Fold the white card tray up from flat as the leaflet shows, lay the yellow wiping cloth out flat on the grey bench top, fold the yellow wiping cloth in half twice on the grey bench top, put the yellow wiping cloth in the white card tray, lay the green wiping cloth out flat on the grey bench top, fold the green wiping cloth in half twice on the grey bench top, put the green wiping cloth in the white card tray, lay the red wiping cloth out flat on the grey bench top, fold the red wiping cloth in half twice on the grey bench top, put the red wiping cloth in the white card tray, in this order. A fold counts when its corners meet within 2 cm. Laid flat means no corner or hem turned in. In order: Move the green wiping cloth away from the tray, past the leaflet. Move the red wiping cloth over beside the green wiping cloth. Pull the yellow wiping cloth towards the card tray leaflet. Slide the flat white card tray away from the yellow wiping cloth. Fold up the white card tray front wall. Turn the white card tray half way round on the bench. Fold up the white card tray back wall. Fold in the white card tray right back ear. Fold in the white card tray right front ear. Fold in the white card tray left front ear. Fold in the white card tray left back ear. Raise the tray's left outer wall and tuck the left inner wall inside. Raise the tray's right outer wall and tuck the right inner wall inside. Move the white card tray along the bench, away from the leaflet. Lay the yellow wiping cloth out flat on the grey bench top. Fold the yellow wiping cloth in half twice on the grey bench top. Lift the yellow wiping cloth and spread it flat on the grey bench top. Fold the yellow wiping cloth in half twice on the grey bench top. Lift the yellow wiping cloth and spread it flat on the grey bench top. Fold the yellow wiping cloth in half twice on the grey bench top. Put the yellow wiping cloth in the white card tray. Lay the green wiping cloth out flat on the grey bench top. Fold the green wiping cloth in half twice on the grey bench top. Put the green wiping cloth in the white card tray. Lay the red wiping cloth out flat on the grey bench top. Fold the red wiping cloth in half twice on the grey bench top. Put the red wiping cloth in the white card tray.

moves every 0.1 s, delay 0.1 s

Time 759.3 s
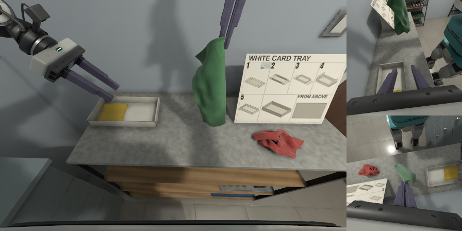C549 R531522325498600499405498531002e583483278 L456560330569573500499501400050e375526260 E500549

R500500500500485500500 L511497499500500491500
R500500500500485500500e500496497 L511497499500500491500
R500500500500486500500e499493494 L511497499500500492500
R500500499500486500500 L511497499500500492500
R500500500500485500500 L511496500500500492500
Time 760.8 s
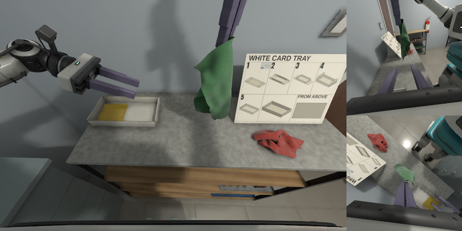C549 R531522325499600498413498451002e583485279 L475554328593536500499501400050e374535259 E500549

R500500500
hold
hold
hold
L500500500
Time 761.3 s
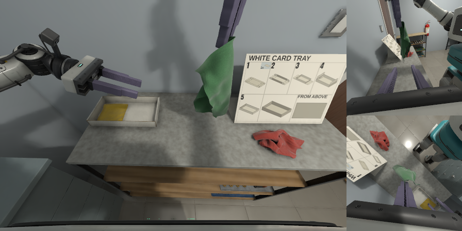C549 R531522325499600497417498445002e583486279 L477554328595532499499500400050e374536260 E500549

hold
L500499500
hold
hold
hold
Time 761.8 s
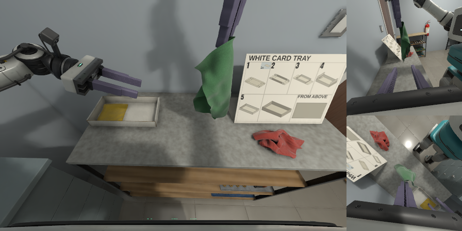C549 R531522325499600497417498445002e583486279 L477554328595532499499500400050e374536260 E500549

hold
hold
hold
hold
hold
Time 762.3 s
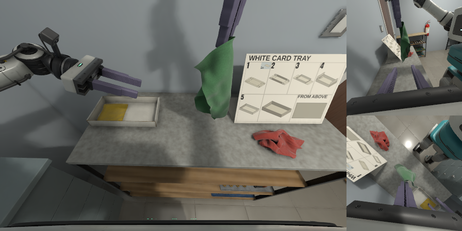C549 R531522325499600497417498445002e583486279 L477554328595532499499500400050e374536260 E500549

hold
hold
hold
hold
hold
